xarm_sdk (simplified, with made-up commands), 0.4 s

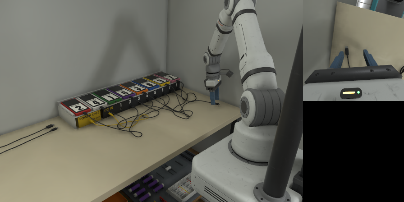R 456 -329 35, -17 -6 -98, -34 94 0, 59. Base. Camera -250 708 600, 69 -58 -43, -65 -76 0
arm.set_servo_cartesian([456.3, -328.9, 34.6, -179.9, -10.3, -160.3])
arm.set_gripper_position(456)
base.move(0.0, 0.0, 0.0)

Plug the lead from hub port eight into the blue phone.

arm.set_servo_cartesian([458.3, -333.5, 23.7, -179.9, -10.3, -159.8])
